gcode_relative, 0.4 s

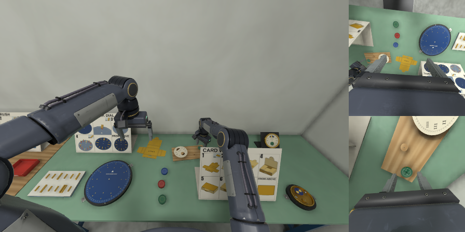R 653 -198 899, 0 0 -100, 76 65 0, 56. L 415 162 1243, 0 0 -100, 0 100 0, 110. Base. Camera 61 0 1621, 80 0 -60, 0 -100 0

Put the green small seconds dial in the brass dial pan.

T1 G91 G1 X0.3 Y0.2 Z-13.9 A0.0 B0.0 C0.5 S55.7
